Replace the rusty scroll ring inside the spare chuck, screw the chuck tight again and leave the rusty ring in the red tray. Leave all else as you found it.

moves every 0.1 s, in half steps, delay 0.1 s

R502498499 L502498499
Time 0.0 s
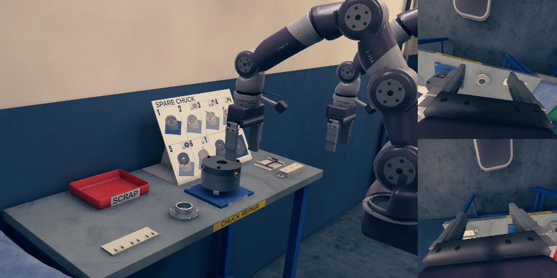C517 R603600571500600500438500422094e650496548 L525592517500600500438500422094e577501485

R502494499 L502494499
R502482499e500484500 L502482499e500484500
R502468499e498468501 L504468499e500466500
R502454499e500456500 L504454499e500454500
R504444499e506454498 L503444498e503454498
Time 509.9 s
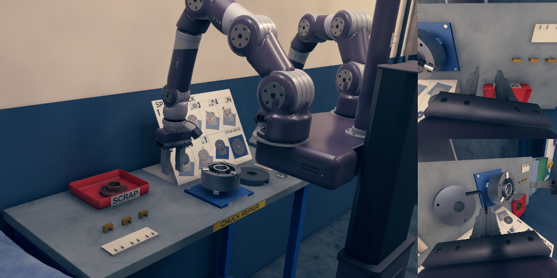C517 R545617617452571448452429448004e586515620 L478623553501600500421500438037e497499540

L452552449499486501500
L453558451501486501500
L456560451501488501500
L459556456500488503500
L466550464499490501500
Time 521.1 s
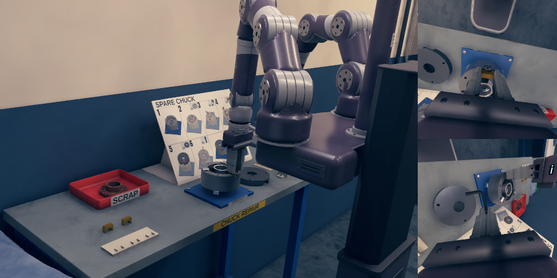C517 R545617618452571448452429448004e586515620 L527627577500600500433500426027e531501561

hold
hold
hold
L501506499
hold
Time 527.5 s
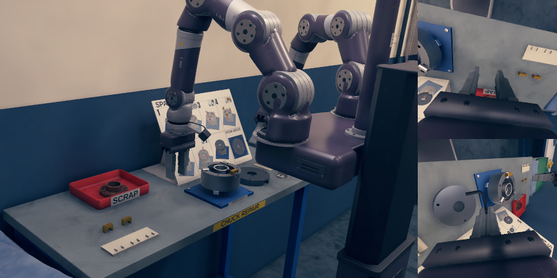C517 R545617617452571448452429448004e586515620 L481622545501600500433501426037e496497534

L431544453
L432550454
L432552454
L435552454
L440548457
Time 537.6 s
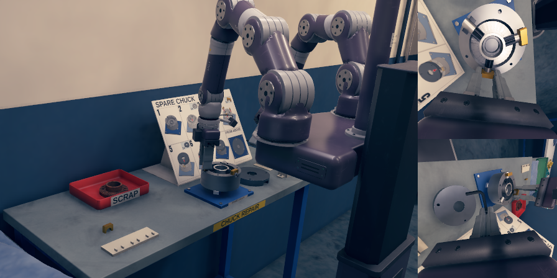C517 R545617618452571448452429448004e586515620 L504627582500600500530500405027e516505558

L500502497
hold
L500500497
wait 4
L501500499
L500502500
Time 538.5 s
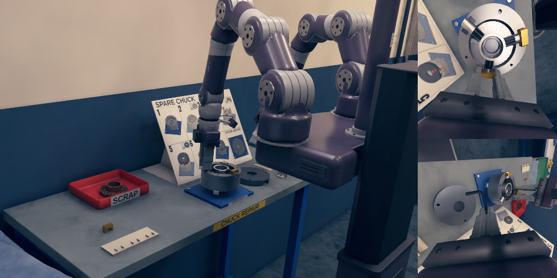C517 R545617618452571448452429448004e586515620 L504627582500600500530500405027e516505558

L499502499
L500502497
L500502497
L500502497
hold
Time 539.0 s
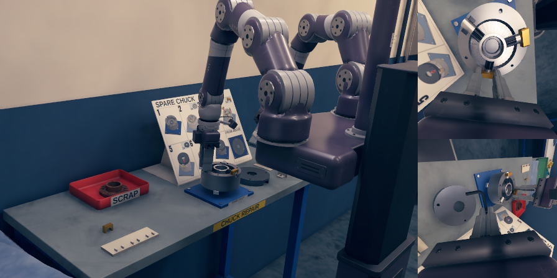C517 R545617618452571448452429448004e586515620 L504628582500600500530500405027e516506559

hold
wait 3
L501500499500500500514
L501498499500500500510
hold
hold
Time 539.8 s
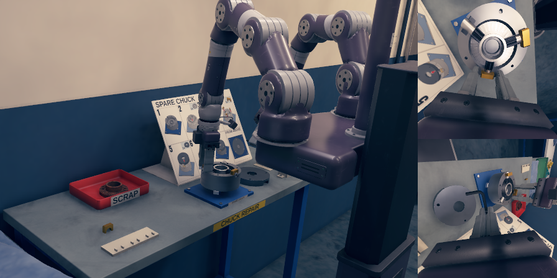C517 R545617618452571448452429448004e586515620 L504628582500600500530500405037e516506559

L500498497
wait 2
L499494496
L497486494
L495476491500502500500
L492470486500506500500
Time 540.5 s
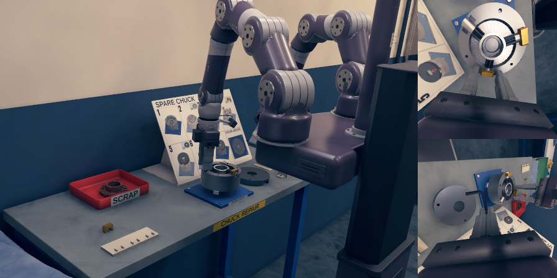C517 R545617618452571448452429448004e586515620 L504627581500600500530500405037e516505558

L481472474500514500500
L468478464500522500500
L456488451500528500500
L448492442500530500500
L444496435500530500500
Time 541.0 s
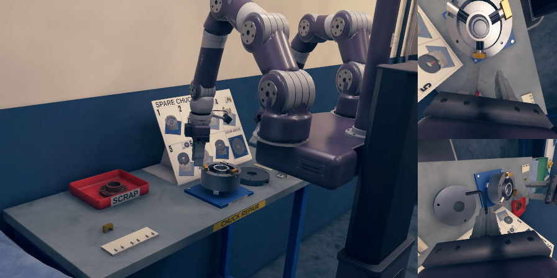C517 R545617618452571448452429448004e586515620 L496621573500600500513500401037e512500552

L442498433500530500500
L442500431499530501500
L441500432499528501500
L440500433499528501500
L438500432499528501500
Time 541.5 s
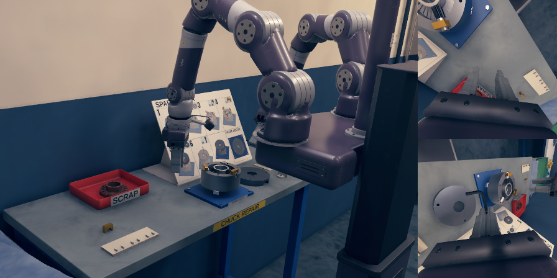C517 R545617618452571448452429448004e586515620 L481621556500600501486501401037e501498541

L438500432499528501500
L437502433499528501500
L440508433499528501500
L441516435499528501500
L444526438499524501500
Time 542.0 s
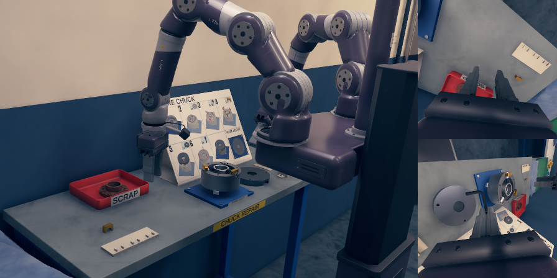C517 R545617617452571448452429448004e586515620 L465623539501600501462501408037e490500528

L448536439499522501500
L449542443499522501500
L449546446499520501500
L452548446499520501500
L452548446500520503500
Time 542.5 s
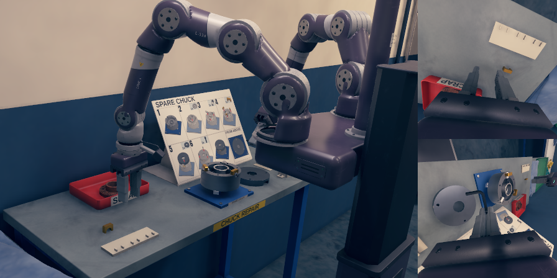C517 R545617617452571448452429448004e586515620 L451633525501600500444501417037e479510518

L456544451500518503500
L462540459499516501500
L474532472499510501500
L485524484500506503500
L493514493
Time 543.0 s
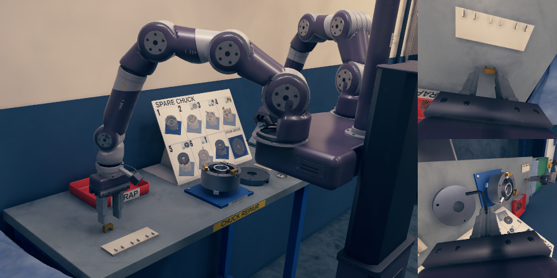C517 R545617617453571448452430448004e586515620 L441644515501600500433501425037e472523510

L497506497
L501502499
L503500500
hold
hold
hold
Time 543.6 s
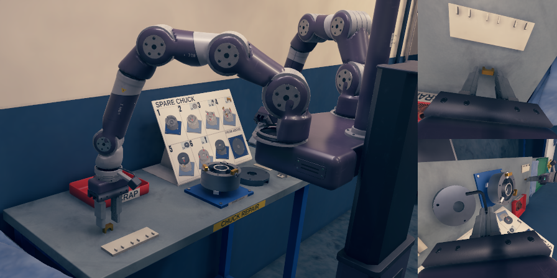C517 R545617617453571448452429448004e586515620 L441645514500600500433500426037e471525510

hold
hold
L503498500
L504498502
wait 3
L500502497
L500508494
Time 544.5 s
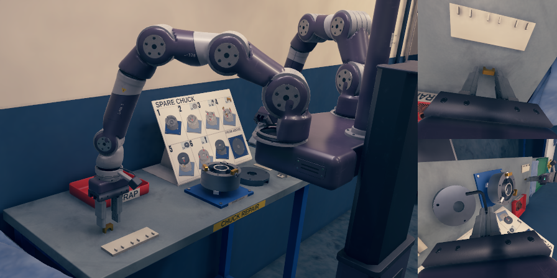C517 R545617617453571448452429448004e586515620 L441645514500600500433500426037e471525510

L502510496
L501508499500500500503
L500506500
L500506500500500500497
hold
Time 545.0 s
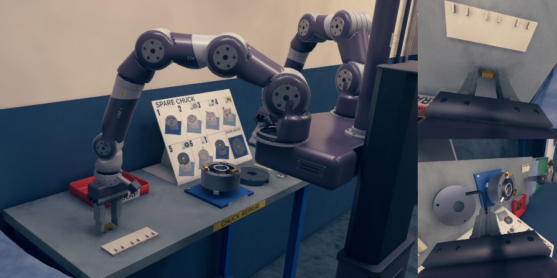C517 R545617617453571448452430448004e586515620 L441648514500600500433500426040e470527509

hold
hold
L503498500500500500495
hold
L503498500500500500495
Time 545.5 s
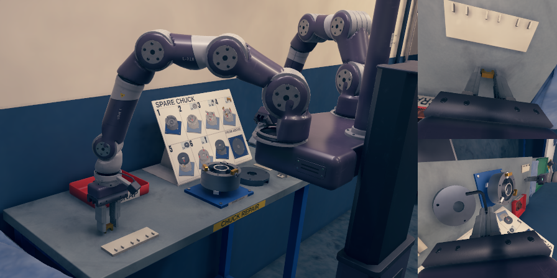C517 R545617617453571448452429448004e586515620 L441648514500600500433500426031e470528509

hold
L501498499500500500495
hold
L501498499500500500495
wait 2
L503494500500500500504
L503490500
L504484502
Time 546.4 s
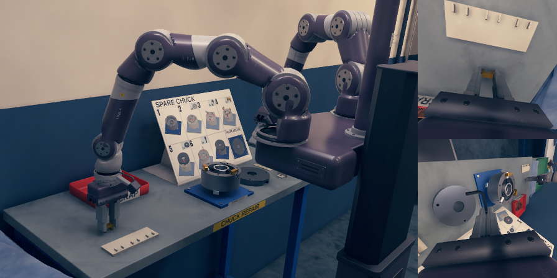C517 R545617617453571448452430448004e586515620 L441648514501600500433500426027e470528510

L507478504501502501500
L515470513500506503500
L523464522500508500500
L532458533499512499500
L540454542499514499500
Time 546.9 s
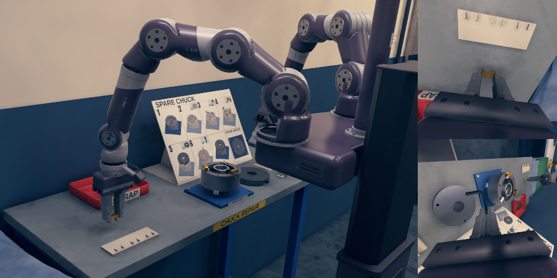C517 R545617617453571448452430448004e586515620 L444641517500600500430500429027e473521511

L543452548500516500500
L543450548501516499500
L544452546501516499500
L545454545501516499500
L547456544501518499500
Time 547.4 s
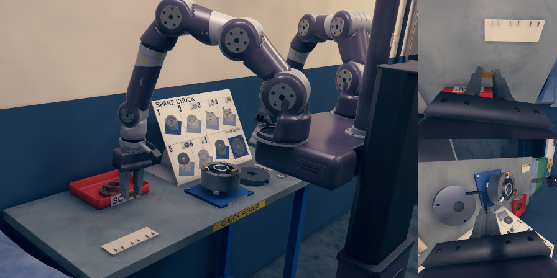C517 R545617617453571448452429448004e586515620 L454629530499600500420499439027e481509520

L547456547500518497500
L550460549499518499500
L551468551500520500500
L551480554501522499500
L552488555501522499500
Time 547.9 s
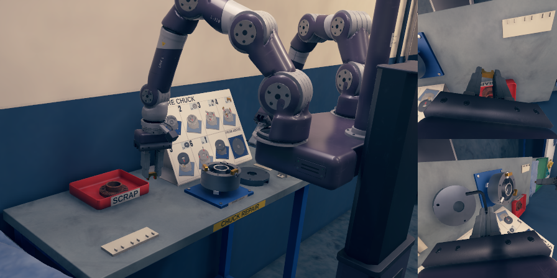C517 R545617617453571448452429448004e586515620 L467620542499600499411499454027e491499528

L554494557501524499500
L556498557501524499500
L556500557501524499500
L555498558501524499500
L554498559501524499500
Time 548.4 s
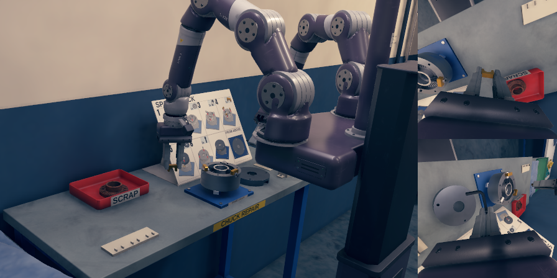C517 R545617617453571448452429448004e586515620 L481619557499600500404499473027e500497538

L554498559501524499500
L554500557501524499500
L555500555501526499500
L556500557501526499500
L556498557500524500500
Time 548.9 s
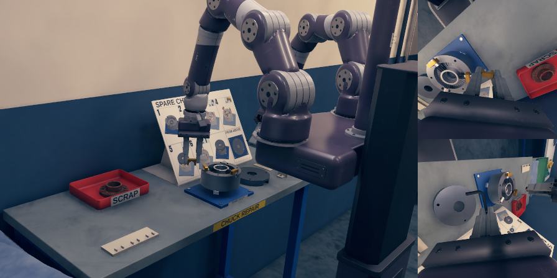C517 R545617618453571448452429448004e586515620 L495619572500600500400500495027e510498548

L556498557500524500500
L555500555501522499500
L554502557501520499500
L554504557501516499500
L554506554501512499500
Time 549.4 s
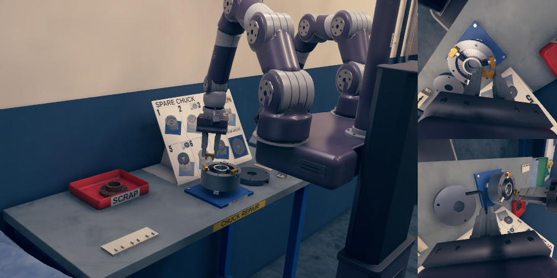C517 R545617618453571448452429448004e586515620 L509619587499600499401499515027e521500556

L549506552501508499500
L541510544501506499500
L533514532501504499500
L521518519
L510518507501502499500
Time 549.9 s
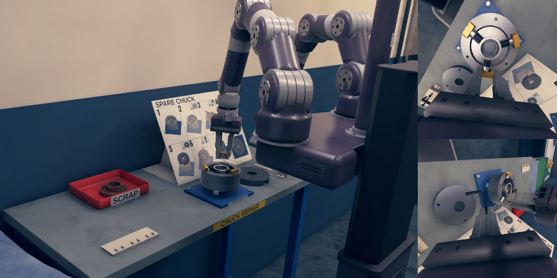C517 R545617618452571448452429448004e586515620 L520622599500600499402500521027e528505563

L503514500
L501506499
L501502499501500501500
hold
hold
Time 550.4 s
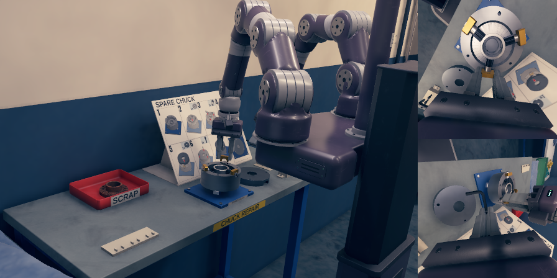C517 R545617618452571448452429448004e586515620 L520625599500600500402500521027e529508565

hold
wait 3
L499498496
L497498494
hold
hold
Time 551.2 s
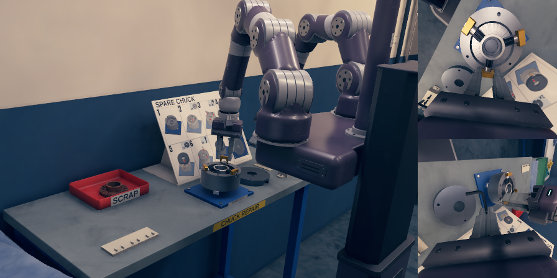C517 R545617618452571448452429448004e586515620 L520625599500600500402500521027e529508564

hold
L500500500
L501502501500502500500
hold
L500502497
L500502497
L500502497
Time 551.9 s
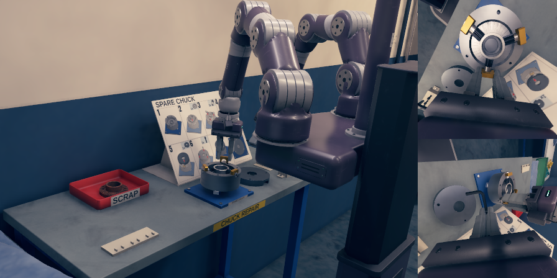C517 R545617618452571448452429448004e586515620 L520626600500600500402500522027e529508565

hold
hold
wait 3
L500500497
L503500497
L503500497
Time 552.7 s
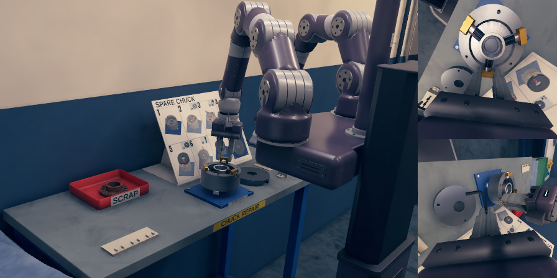C517 R545617618452571448452429448004e586515620 L520626600500600500402500522027e529509565

L500500497
L500502497
hold
L500502497
hold
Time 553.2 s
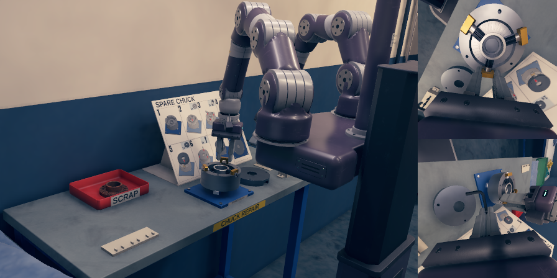C517 R545617618452571448452429448004e586515620 L520627600500600500403500522027e529509565

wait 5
L499502496
hold
hold
hold
hold
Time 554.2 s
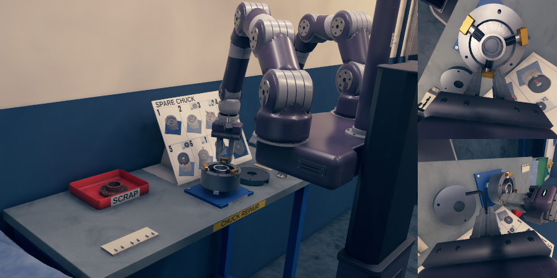C517 R545617618452571448452429448004e586515620 L520627600500600500402500522027e529509565

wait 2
L500500497
L500502497
L500502497
L503502497
L503502497
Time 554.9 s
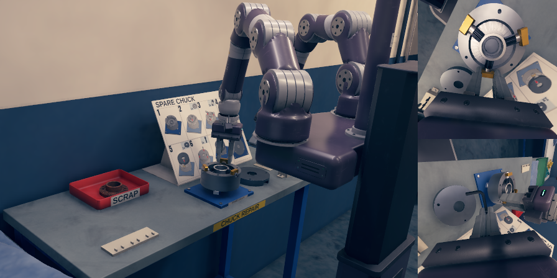C517 R545617618452571448452429448004e586515620 L520628600500600500402500522027e529510566

L500502497
L500502497
hold
hold
hold
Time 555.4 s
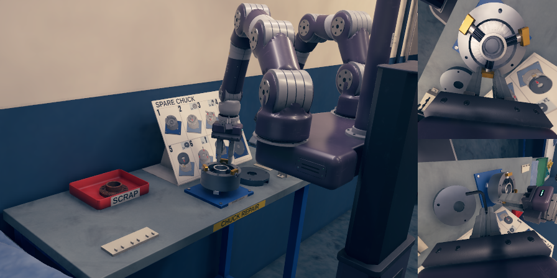C517 R545617618452571448452429448004e586515620 L520628600500600500402500522027e529510566

hold
L500500497500500500514
L501498499500500500510
L501498499
hold
hold
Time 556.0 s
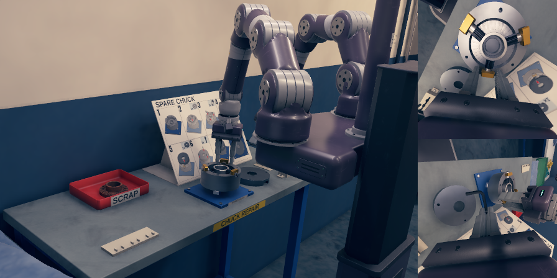C517 R545617618452571448452429448004e586515620 L521628600500600500402500522037e529510566

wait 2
L500494497
L500490497
L500484497
L499478496501498499503
L496472496502494496500
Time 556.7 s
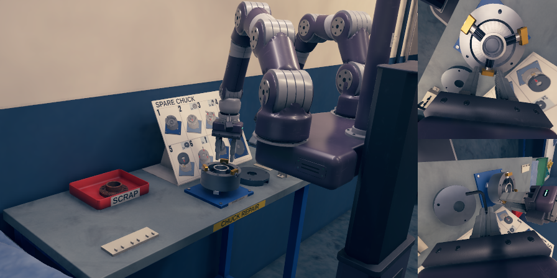C517 R545617618452571448452429448004e586515620 L521626600500600500402500522037e529509565

L495468494502490493494
L495466491503486489500
L495464486505482485500
L493464484506476480500
L493462484508474479495
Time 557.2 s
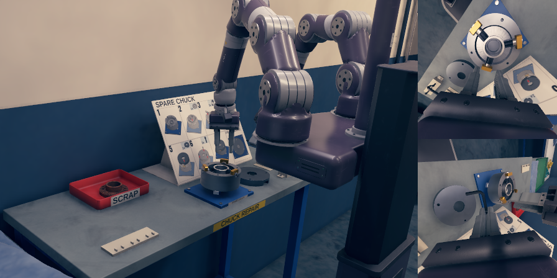C517 R545617618452571448452429448004e586515620 L519617598509600504401509510034e526503560

L493464484508474479500
L496466482506474480500
R495494491 L499468479505474479500
R488488487 L502470476506474478500
R478478477 L502472476508474479500
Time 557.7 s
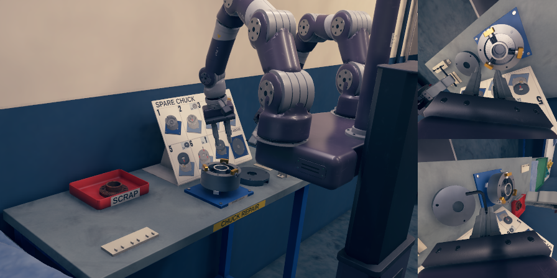C517 R544617617453571448452429448004e586514619 L518609594525596514405527487029e520496552

R471472467 L504474475506476480497
R466470461 L504474475506476480500
R463468461 L506474475506474478500
R461468462 L505474476506474478500
R461468462 L505476476508474479500
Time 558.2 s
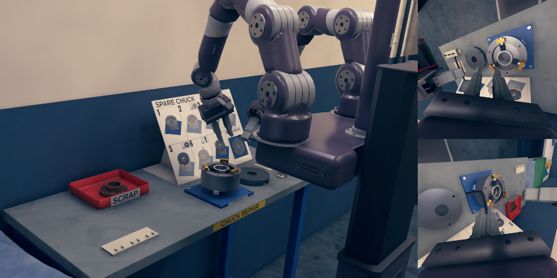C517 R536610609453571448452430448004e582508613 L519602588538588527417545469026e517492544

R461468462 L506476475506474480500
R463468461 L505474473506474480497
R464468462 L505474473506476478500
R464468462 L504476475506476478500
R466472464 L503476477506476480500
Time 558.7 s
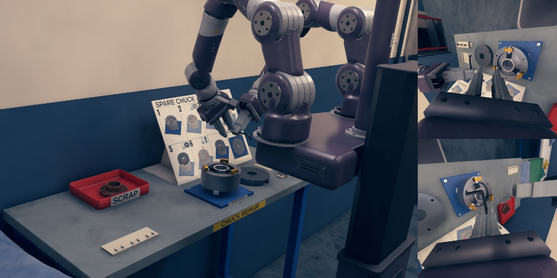C517 R526602599453571448452430448004e578502604 L520596582546578542436562454023e514489535

R467476465 L503478477506476483500
R473484468 L503482483505482487500
R475492471 L503486489502490490503
R479500475 L503494494500496494500
R482502478 L501498499500498497496
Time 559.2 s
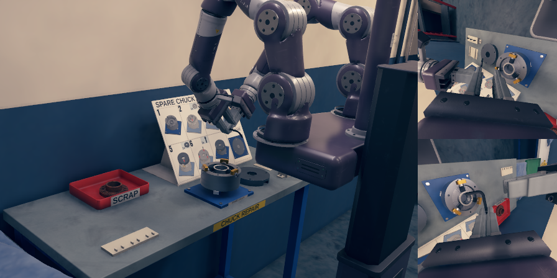C517 R518598591453571448452430448004e575499598 L520591578547571552452570448026e513487529

R488502484
R495502489
L503498497
hold
hold
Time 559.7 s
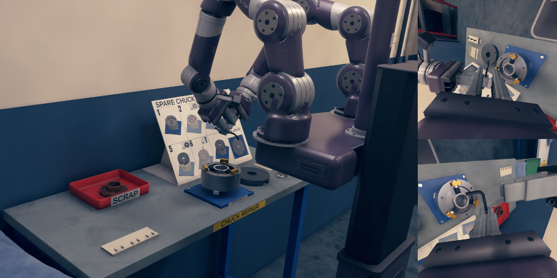C517 R515599588453571448452430448004e573500596 L520591578548571552453571448022e512487529

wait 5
R503498500 L504498499
hold
hold
hold
L508510506
L512518513
